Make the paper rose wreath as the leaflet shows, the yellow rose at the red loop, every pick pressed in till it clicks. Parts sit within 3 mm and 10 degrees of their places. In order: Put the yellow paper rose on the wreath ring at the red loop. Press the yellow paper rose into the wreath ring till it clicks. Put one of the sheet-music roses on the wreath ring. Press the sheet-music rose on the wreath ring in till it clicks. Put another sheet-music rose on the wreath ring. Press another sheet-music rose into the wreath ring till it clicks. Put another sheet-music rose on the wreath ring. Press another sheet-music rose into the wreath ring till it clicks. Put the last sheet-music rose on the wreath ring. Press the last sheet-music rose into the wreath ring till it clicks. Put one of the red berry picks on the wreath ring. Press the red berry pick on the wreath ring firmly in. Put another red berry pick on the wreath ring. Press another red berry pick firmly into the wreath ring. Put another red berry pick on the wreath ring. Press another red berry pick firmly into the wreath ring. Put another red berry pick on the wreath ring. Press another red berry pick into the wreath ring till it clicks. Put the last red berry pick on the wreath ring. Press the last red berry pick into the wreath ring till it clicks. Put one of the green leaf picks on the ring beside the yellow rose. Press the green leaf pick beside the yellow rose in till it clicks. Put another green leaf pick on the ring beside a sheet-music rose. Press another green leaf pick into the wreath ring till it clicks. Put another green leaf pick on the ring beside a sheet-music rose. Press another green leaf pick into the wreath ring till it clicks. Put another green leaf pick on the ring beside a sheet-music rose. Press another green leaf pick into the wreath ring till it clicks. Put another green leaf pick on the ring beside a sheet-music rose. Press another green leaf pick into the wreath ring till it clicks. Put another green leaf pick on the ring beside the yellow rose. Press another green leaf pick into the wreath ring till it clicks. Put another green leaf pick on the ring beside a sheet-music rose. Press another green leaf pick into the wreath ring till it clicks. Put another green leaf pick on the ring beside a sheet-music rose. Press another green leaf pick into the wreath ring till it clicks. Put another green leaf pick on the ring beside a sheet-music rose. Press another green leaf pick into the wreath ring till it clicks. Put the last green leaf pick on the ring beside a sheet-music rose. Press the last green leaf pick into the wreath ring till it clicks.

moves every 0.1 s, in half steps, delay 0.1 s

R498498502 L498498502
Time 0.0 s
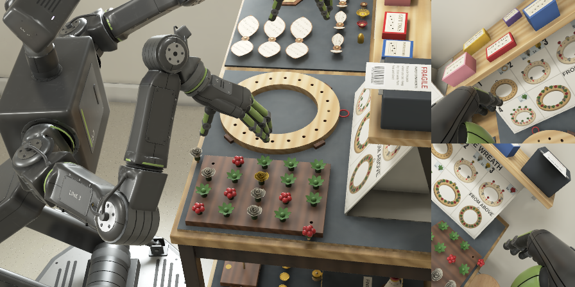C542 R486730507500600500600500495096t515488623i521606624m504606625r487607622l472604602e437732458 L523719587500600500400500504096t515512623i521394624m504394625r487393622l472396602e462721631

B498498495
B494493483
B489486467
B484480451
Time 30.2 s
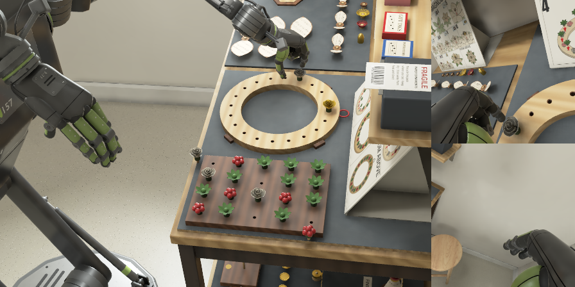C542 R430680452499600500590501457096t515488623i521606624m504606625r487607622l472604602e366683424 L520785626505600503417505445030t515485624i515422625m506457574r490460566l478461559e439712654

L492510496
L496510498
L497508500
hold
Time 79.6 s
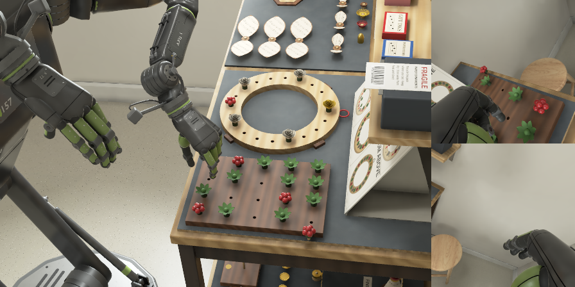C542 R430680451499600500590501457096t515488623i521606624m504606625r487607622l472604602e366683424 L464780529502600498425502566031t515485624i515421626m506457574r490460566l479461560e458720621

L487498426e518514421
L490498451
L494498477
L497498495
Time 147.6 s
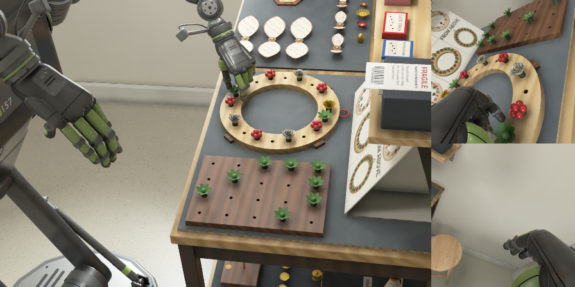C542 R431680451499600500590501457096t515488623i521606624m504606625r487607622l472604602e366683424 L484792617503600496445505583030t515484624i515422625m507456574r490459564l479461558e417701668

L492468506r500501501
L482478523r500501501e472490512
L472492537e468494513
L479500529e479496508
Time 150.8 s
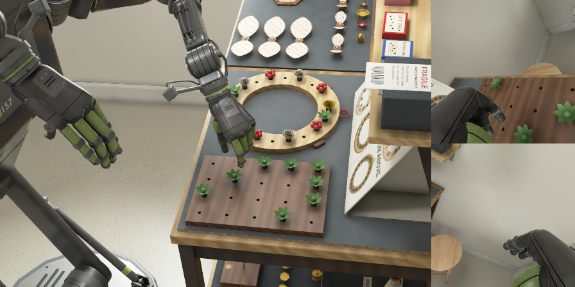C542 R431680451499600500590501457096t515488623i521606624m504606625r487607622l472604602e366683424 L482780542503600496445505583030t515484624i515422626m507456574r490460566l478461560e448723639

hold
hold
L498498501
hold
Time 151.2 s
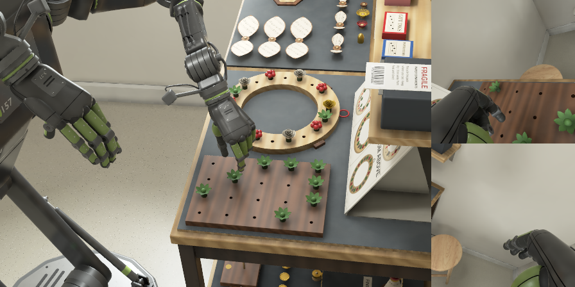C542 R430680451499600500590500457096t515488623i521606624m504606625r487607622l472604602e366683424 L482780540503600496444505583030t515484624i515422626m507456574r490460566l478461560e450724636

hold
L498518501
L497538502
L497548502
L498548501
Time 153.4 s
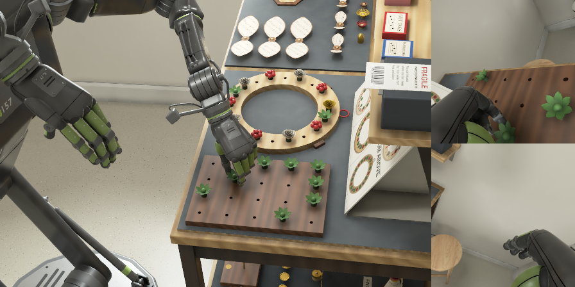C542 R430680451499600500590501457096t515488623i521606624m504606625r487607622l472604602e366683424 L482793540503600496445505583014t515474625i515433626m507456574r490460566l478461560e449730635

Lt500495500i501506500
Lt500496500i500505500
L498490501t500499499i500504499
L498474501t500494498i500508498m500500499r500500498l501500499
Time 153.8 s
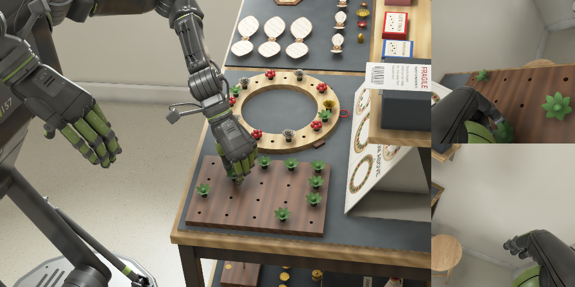C542 R430680451499600500590501457096t515488623i521606624m504606625r487607622l472604602e366683424 L482793540503600496445505583008t515470625i516437626m507456574r490460566l478461560e449729635

L502454503t501490497i501511496m500500497r500500497l501499497
L510432510t501490497l502499497
L527436525t501489497m500500497r500500497
L552462544m500500497r500500497l501499498
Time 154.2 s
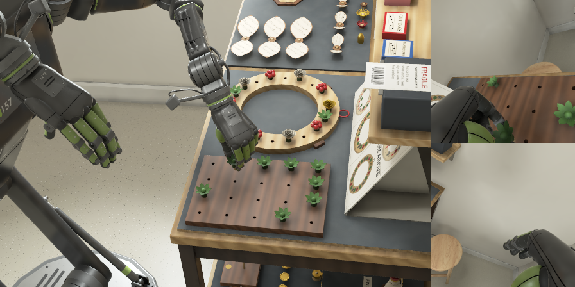C542 R430680451499600500590501457096t515488623i521606624m504606625r487607622l472604602e366683424 L484782542503600496445506583004t515468624i516442624m507456571r490460563l479460557e449726636

L572486557i501506499m500500497l500500498
L578494560m500500497r500500497l500500498
L577498561t501492498m500500497r500500497l500500498e500484507
L576498560e502486503
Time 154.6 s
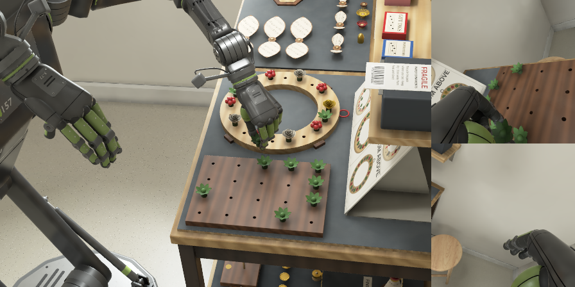C542 R431680451499600500590501457096t515488623i521606624m504606625r487607622l472604602e366683424 L499779554503600496445505583003t515466624i516440625m507456568r490460560l479460555e448720641

L577498561i501509497m500500497r500499497l500499498
L575498562
L573506559
L567518554m499499498r500499499l500499498
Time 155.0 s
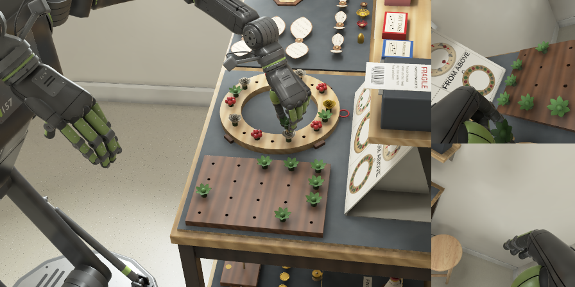C542 R430680451499600500590500457096t515488623i521606624m504606625r487607622l472604602e366683424 L518780569503600495444505583003t516467624i516440625m507456564r490459557l478459552e449719640

L548530537
L521538520
L503530505i501508498r499498499
L497512500
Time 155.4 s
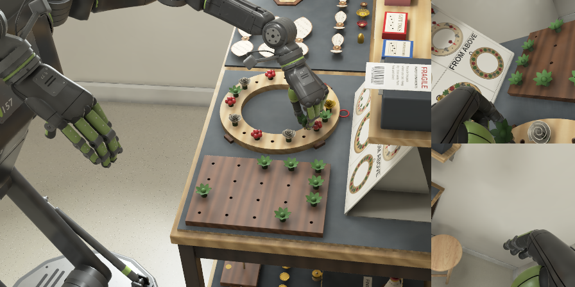C542 R431680451499600500590501457096t515488623i521606624m504606625r487607622l472604602e366683424 L525787574503600495444505583004t516467624i516440625m506455563r490458556l478458551e450723637

hold
hold
hold
hold
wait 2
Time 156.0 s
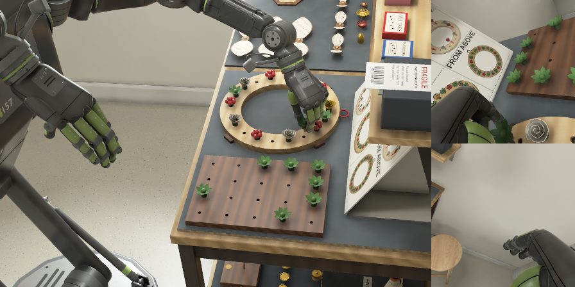C542 R431680451499600500590501457096t515488623i521606624m504606625r487607622l472604602e366683424 L525788574503600496444505583004t516467624i516440625m506455563r490457556l478458551e450724636

L496496498
hold
hold
hold
L497508500
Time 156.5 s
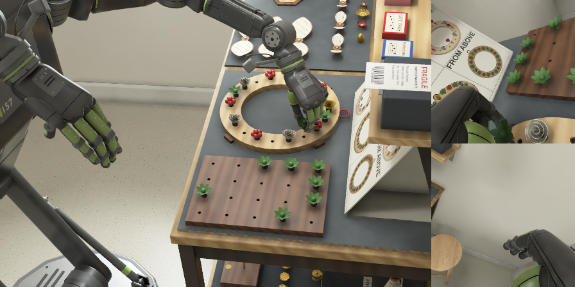C542 R431680451499600500590501457096t515488623i521606624m504606625r487607622l472604602e366683424 L525788574503600496444505583004t516467624i516440625m506455563r490457556l478458551e450724636

L494516499
L494518499
L496512501
L497508500
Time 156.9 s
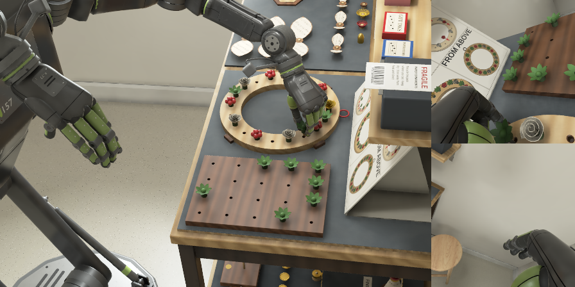C542 R431680451499600500590501457096t515488623i521606624m504606625r487607622l472604602e366683424 L524791574503600496444505583004t516467624i516440625m506455563r490457556l478458551e450725636

hold
L497500500
L497500500
hold
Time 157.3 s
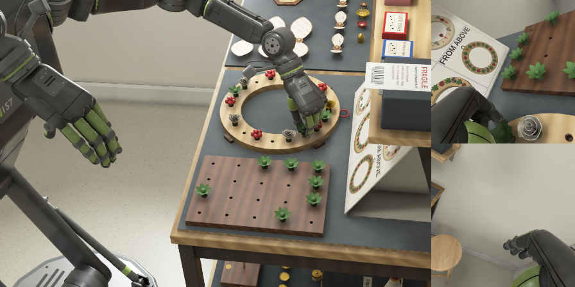C542 R431680451499600500590501457096t515488623i521606624m504606625r487607622l472604602e366683424 L524792574503600496444505583004t516467624i517440625m507455563r490457556l477458550e450726635

L497500500
hold
hold
hold
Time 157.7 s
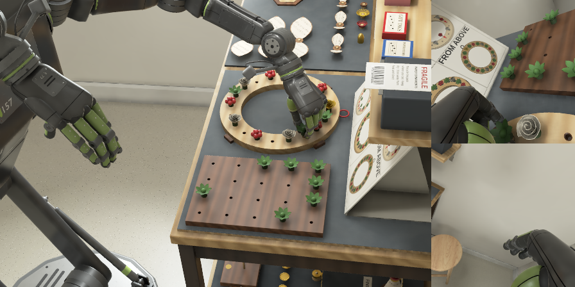C542 R431680451499600500590501457096t515488623i521606624m504606625r487607622l472604602e366683424 L524793574503600496444505583004t516467624i517440625m507455563r490457556l477458550e450726635

Lt500496499i500504499l501500500
Lt500501500i499500500l501500500
Lt500502500i499498500
Lt500504500i498496500
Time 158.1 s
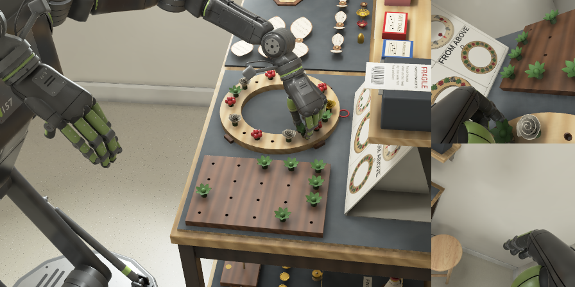C542 R431680451499600500590501457096t515488623i521606624m504606625r487607622l472604602e366683424 L524793574503600496444505583006t515468624i516439625m506455563r490457556l477458551e450726635

Lt500510500i499489500m500500502r500501502l501500501
Lt500517500i500484500m500499504r500502506l502502505
Lt500513500i500487500m500500505r500502507l501502506
Lm500500506r500500504l501501503
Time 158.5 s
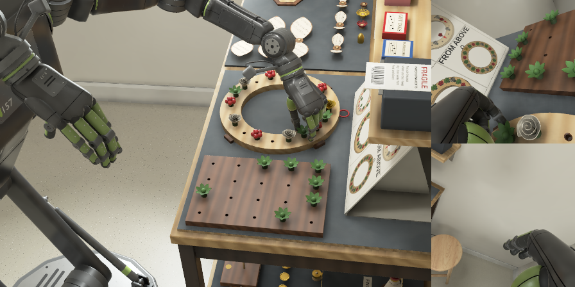C542 R431680451499600500590501457096t515488623i521606624m504606625r487607622l472604602e366683424 L524793574503600496444505583024t515480624i515426625m506455565r490458559l478460553e450726635

Lm500500505r500499503l501500502
Lm500501505r500500502l501500502
Lm500501504r500500502
Lt500500501l500500502
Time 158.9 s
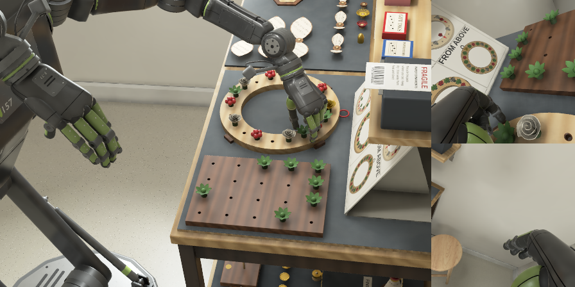C542 R431680451499600500590501457096t515488623i521606624m504606625r487607622l472604602e366683424 L524793574503600496444505583030t515484624i515422625m506456572r490458564l479460557e450726635

L499492498r500501501l500500502
L499484498
L497474500r500501501
L496468501r500501501
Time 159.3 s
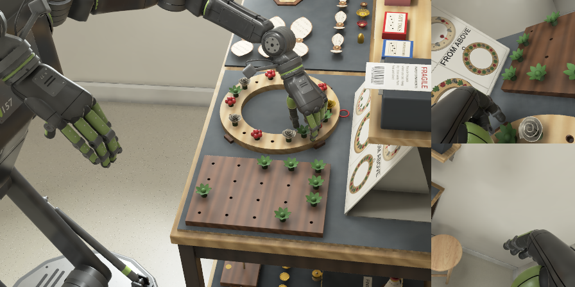C542 R431680451499600500590501457096t515488623i521606624m504606625r487607622l472604602e366683424 L524791573503600496444505583030t515485625i515422625m506456574r490459565l478460559e450725635

L488474514
L475486534
L473498538
L482504523
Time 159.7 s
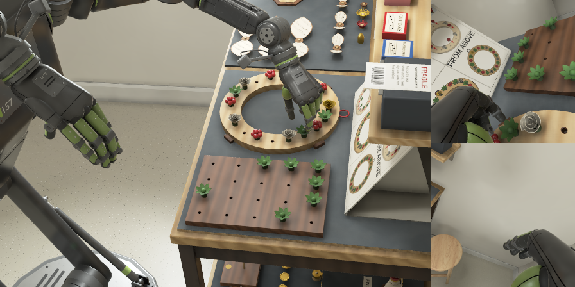C542 R430680451499600500591501457096t515488623i521606624m504606625r487607622l472604602e366683424 L521787579503600496444505583030t515484625i515422625m506456574r490460566l478460559e446722642

L491508508e500496503
L498510501
L499508498
hold
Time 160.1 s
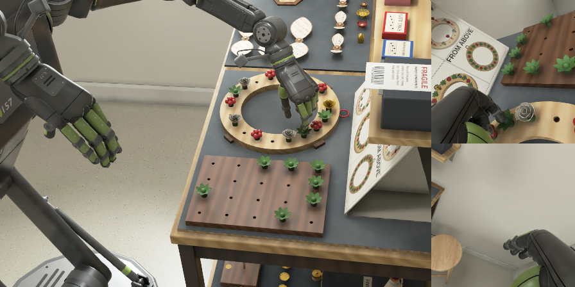C542 R430680451499600500590501457096t515488623i521606624m504606625r487607622l472604602e366683424 L520789580503600495444506583030t515484625i515423625m506456574r490460566l478460559e446722643

hold
Li500498501
hold
L494492499501502502500
L493468497501504502500i500497500
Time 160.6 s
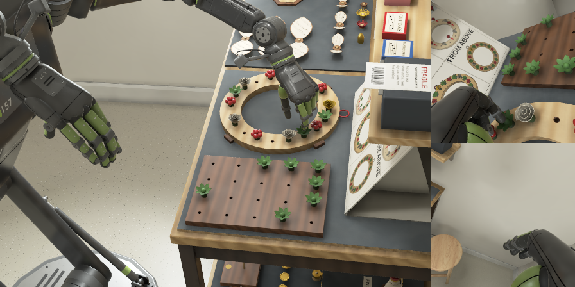C542 R430680451499600500590500457096t515488623i521606624m504606625r487607622l472604602e366683424 L520788580504600495444506583030t515484625i515423626m506456574r490460566l478460559e446722643

L479452480500508500500
L450456457500514500500i500500499
L428472438502520499500
L419486429500520500500i500501500
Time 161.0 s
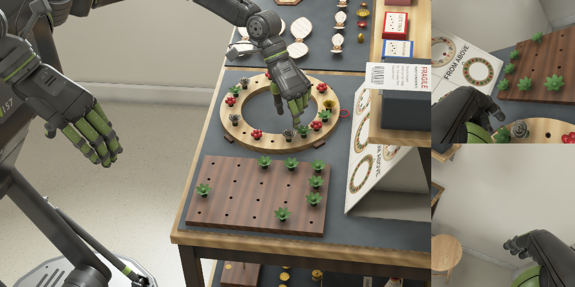C542 R431680451499600500590501457096t515488623i521606624m504606625r487607622l472604602e366683424 L511780572503600495453506588031t515484625i515421625m506456574r490460566l478460559e445719645

L418494428501520502500
L418498428501522502500e509500489
L418498428500522500500
L418498428498520501500
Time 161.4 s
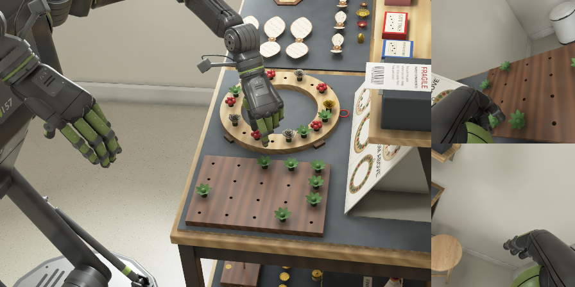C542 R431680451499600500590501457096t515488623i521606624m504606625r487607622l472604602e366683424 L496780558502600496466505594031t515485625i515422625m506456574r490460566l478460559e446719644

L416498429498520501500
L418496431500522500500
L419496429500522500500
L422498430500520500500
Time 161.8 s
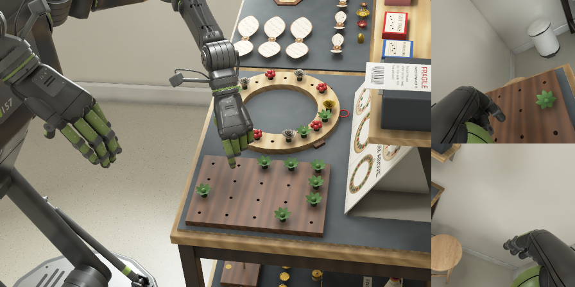C542 R430680451499600500590501457096t515488623i521606624m504606625r487607622l472604602e366683424 L478780542501600495481505598030t515485625i515422625m506456574r490460566l478460559e449721639

L432498440498516501500e519512460
L449498458498512501500
L467496474500508500500
L485498489500504500500
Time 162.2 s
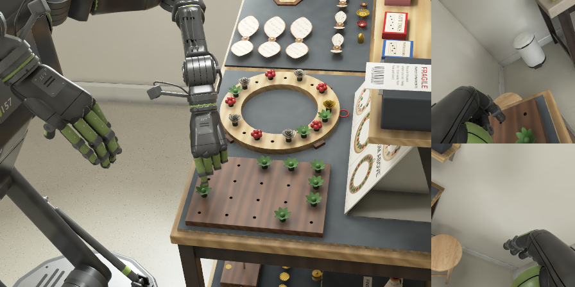C542 R430680451499600500591501457096t515488623i521606624m504606625r487607622l472604602e366683424 L465780530500600495492505600030t515484625i515422625m506456574r490460566l478460559e452724632

hold
L500498503
hold
L498508501
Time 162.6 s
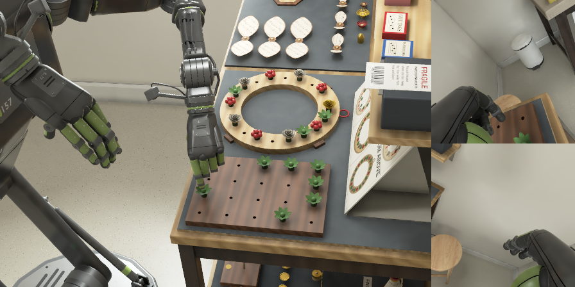C542 R430680451499600500590501457096t515488623i521606624m504606625r487607622l472604602e366683424 L464780530500600495493505600030t515484625i515422625m506456574r490460566l478460559e453725630

L498528501
L497544502
L497548502
L498542501
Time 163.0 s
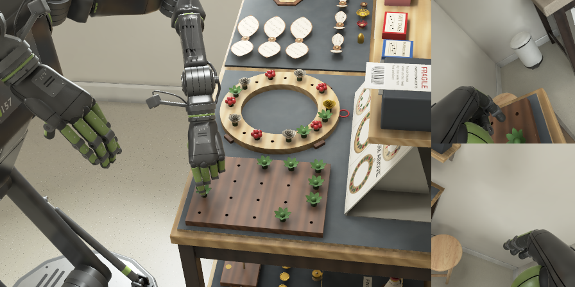C542 R430680451499600500590501457096t515488623i521606624m504606625r487607622l472604602e366683424 L464788530500600495493505600030t515485625i515422625m506456574r490460566l478460559e452728630

L498532501
L498520501
hold
hold
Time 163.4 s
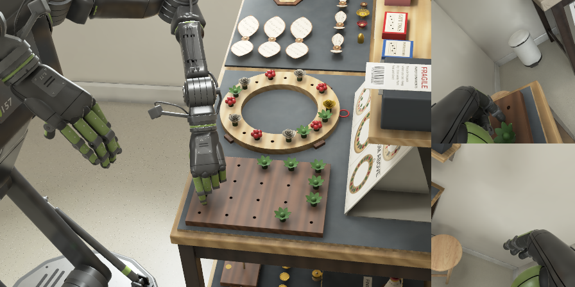C542 R430680451499600500590501457096t515488623i521606624m504606625r487607622l472604602e366683424 L464794530500600495493505600030t515485625i515422625m506456574r490460566l478460559e451730629

hold
Lt500488500i500512500
hold
Lt500488500i500513500
Lt500497499i500504499
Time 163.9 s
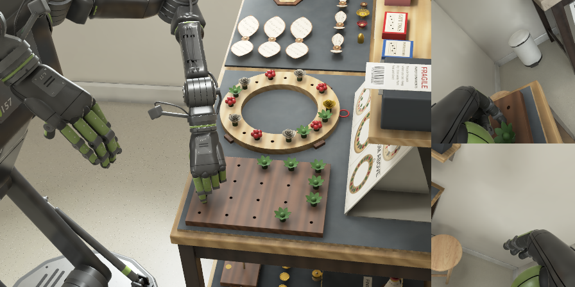C542 R430680451499600500590501457096t515488623i521606624m504606625r487607622l472604602e366683424 L464793530500600495493505600016t515475625i515432626m506456574r490460566l478460559e451731629

Lt500494498i500506498m500500499r500500499l501500499
Lt500496500i500505500m500500501r500500501l501501500
L498490501t500497500i500502500
L498474501t500498501i500502501r500500501
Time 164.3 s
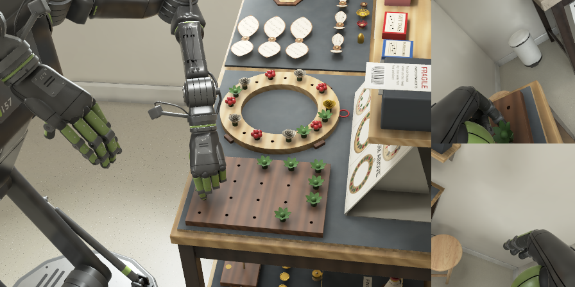C542 R430680451499600500590501457096t515488623i521606624m504606625r487607622l472604602e366683424 L464793530500600495493505600008t515470624i515437625m506456573r490460565l479461559e451731629

L503452505t500499499i500501499
L512430514t500495498i500506498m500500498r500499498l500499498
L529436531t500492497i501509497m500500497r500500497l501500497
L552464554i501507498r500500497
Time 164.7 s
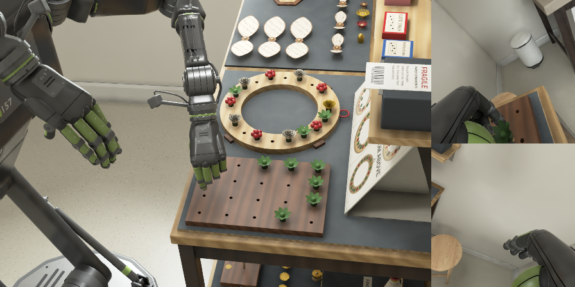C542 R430680451499600500590501457096t515488623i521606624m504606625r487607622l472604602e366683424 L466784531500600495493505600006t515468624i516439625m506456574r490460566l479461559e452726631

L568488570t501493498m500500497r500500497l501500497
L571496575m500500497r500500497
L570500573m500500497r500500497l500500498e488484525
L572500572m500500497r500500497l500500498
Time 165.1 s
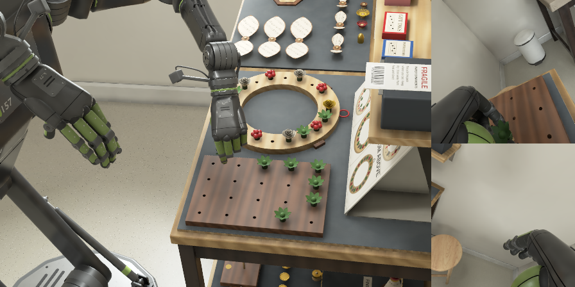C542 R430680451499600500590501457096t515488623i521606624m504606625r487607622l472604602e366683424 L479779545500600495493505600004t515467623i516441624m506456571r490460562l479461555e449722639

L571498570
L571498570m500500497r500499497l500499498
L568506570
L565516565m500500497r500499498l500499498
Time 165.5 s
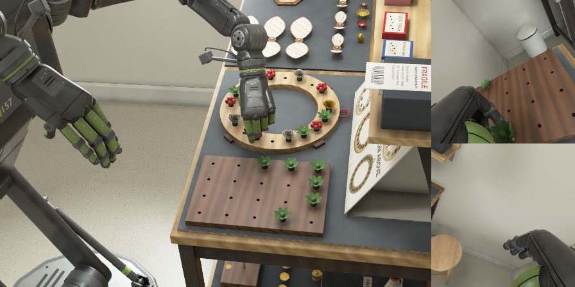C542 R430680451499600500590501457096t515488623i521606624m504606625r487607622l472604602e366683424 L497779562500600494493506600004t515467623i516441624m507456567r490460559l479460553e447720642

L549528549
L522538524m500500497r500499499l500499499
L502534506
L497514500
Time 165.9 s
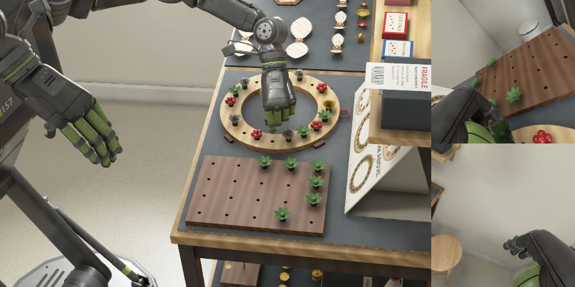C542 R431680451499600500590501457096t515488623i521606624m504606625r487607622l472604602e366683424 L505786571500600494493506600004t515467623i516441624m507456564r490459557l478459551e447723640

Lm500499499r499499499l500499499
hold
hold
L498508501
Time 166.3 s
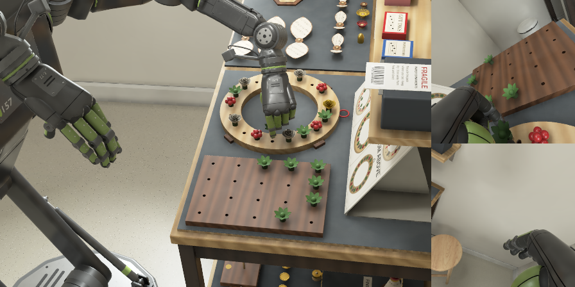C542 R430680451499600500590501457096t515488623i521606624m504606625r487607622l472604602e366683424 L505788571500600495493505600004t515467623i516441624m507455562r490458556l478458551e447724640

L498518501
L497518500
L496512498
L497506500e504500495
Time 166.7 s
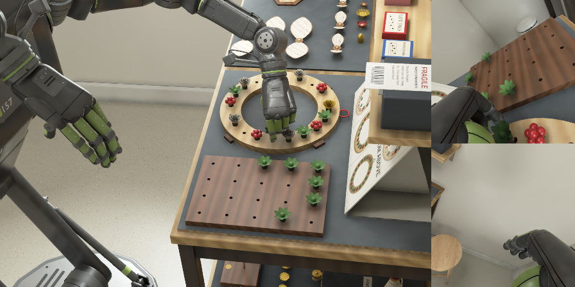C542 R431680451499600500590501457096t515488623i521606624m504606625r487607622l472604602e366683424 L505791571500600495493505600004t515467623i516441624m507455562r490458556l478458551e447725639

L498502501e503496498
L498500501
L497502500
hold
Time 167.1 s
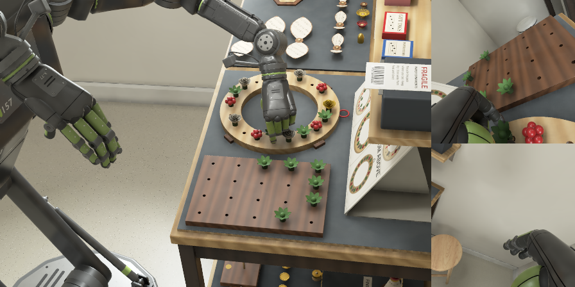C542 R431680451499600500590501457096t515488623i521606624m504606625r487607622l472604602e366683424 L505792571500600495493505600004t515467623i516441624m507455562r490458556l478458550e448725639

L497500500
hold
hold
Lt501495499i500504499r500499500l501500500
Lt500498500i500501500l501500500
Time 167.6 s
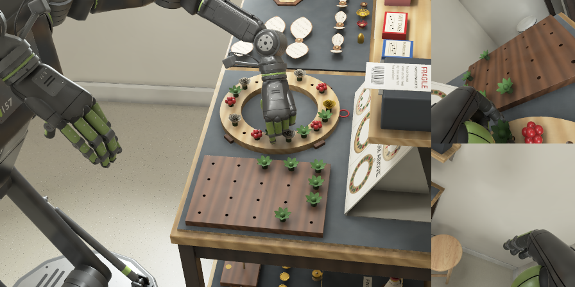C542 R430680451499600500590501457096t515488623i521606624m504606625r487607622l472604602e366683424 L505793571500600495493505600004t516467623i517440624m507455562r490458556l477458550e448725639

Lt500501500i500499500r500501500l500499500
Lt500503500i500497500r500501500l500499500
Lt500505500i500495500l501500500
Lt500516501i499482501m500501505r500501504l501501503
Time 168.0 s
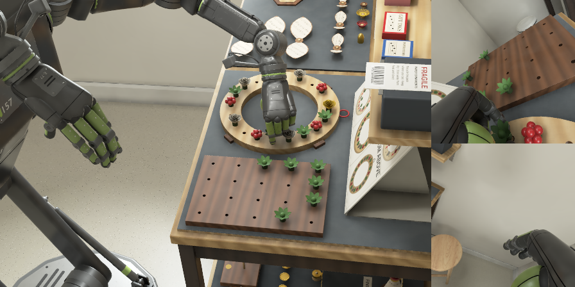C542 R431680451499600500590501457096t515488623i521606624m504606625r487607622l472604602e366683424 L505793571500600495493505600006t515468623i517440624m507454563r490458556l476458551e448725639

Li499485501m500502507r500501503
Li499489501m500501508r500501507l501501504
Li499496500m499501507l502502506
Lr500500503
